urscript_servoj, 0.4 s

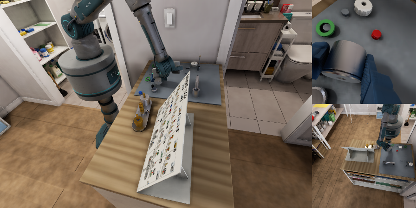R joints 15 56 102 40 57 21, 492 15 58, -24 63 -74, 94 35 0, 54. Torso joints 305. Base. Camera 694 -761 615, -23 68 -70, 97 24 -8
servoj([0.2638, 0.9738, 1.7826, 0.7051, 0.9969, 0.3687])
rq_move(103)
set_torso([0.305])
set_base([0.000, 0.000, 0.0000])

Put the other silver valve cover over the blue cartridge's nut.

servoj([0.2055, 0.9120, 1.8296, 0.6598, 0.8484, 0.4496])
rq_move(125)
